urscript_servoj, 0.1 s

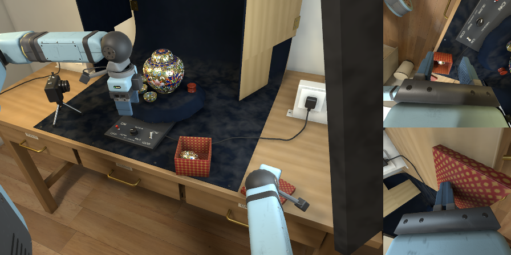R joints 65 -6 -83 59 40 -44 -56, 707 210 29, 53 47 -70, -53 -46 -71, 0. L joints 113 92 -107 130 93 -95 10, 380 476 230, 0 0 -100, 47 88 0, 54. Torso joints 219. Camera 323 -236 691, 25 74 -63, 93 -35 -4
servoj([1.1279, -0.1031, -1.4508, 1.0263, 0.6986, -0.7748, -0.9764]) # right
rq_move(255) # right
servoj([1.9761, 1.6126, -1.8748, 2.2701, 1.6263, -1.6588, 0.1751]) # left
rq_move(108) # left
set_torso([0.219])

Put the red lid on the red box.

servoj([1.1196, -0.0591, -1.4574, 1.1005, 0.7024, -0.7969, -0.9788]) # right
servoj([1.9753, 1.6112, -1.8755, 2.2680, 1.6261, -1.6579, 0.1741]) # left
